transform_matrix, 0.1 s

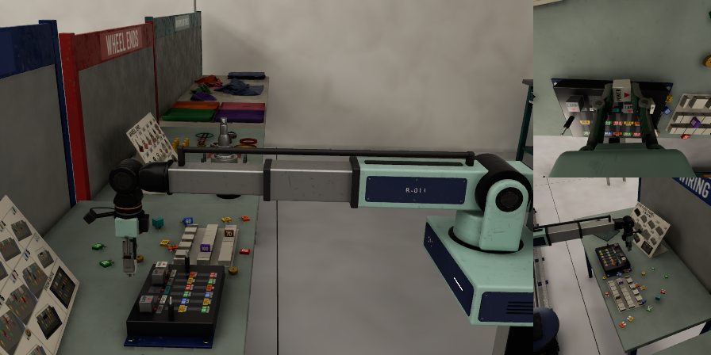R 895 -49 959, 4 -1 -100, 8 -100 1, 27. Base. Camera 556 1092 1578, 0 -95 -32, -100 -1 2
matrix: 0.996 0.079 0.043 0.895 0.079 -0.997 -0.006 -0.049 0.042 0.010 -0.999 0.959; gripper: 0.027
base: 0.000 0.000 0.000

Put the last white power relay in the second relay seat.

matrix: 0.845 -0.534 0.040 0.872 -0.534 -0.846 -0.004 -0.025 0.036 -0.018 -0.999 0.968; gripper: 0.015
